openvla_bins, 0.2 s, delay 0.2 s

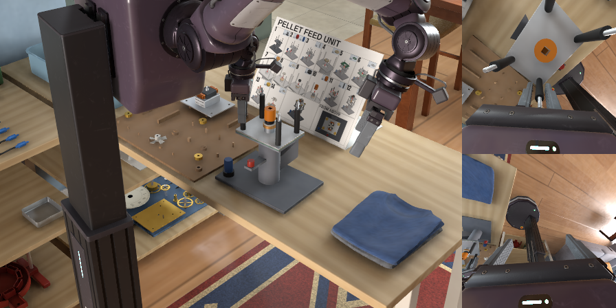R 244 -32 1324, -39 80 46, -25 39 -89, 110. L 31 -103 1863, 2 83 55, -12 55 -83, 25. Base. Camera 1914, -1 -83 -55

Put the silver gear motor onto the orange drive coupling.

128 128 128 128 128 128 255 128 110 116 128 128 128 57 128 128 128
